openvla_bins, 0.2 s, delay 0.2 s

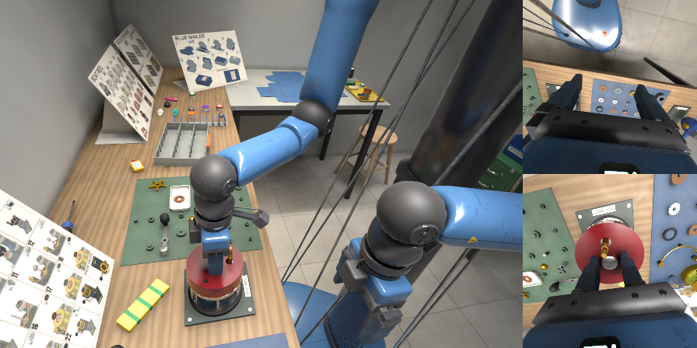R -99 181 600, -9 79 61, 20 61 -76, 38. L 159 222 480, -9 79 61, 21 61 -76, 94. Base. Camera 645, 9 -79 -61

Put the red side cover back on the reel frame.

129 116 119 128 128 128 104 128 128 128 128 128 128 255 128 128 128
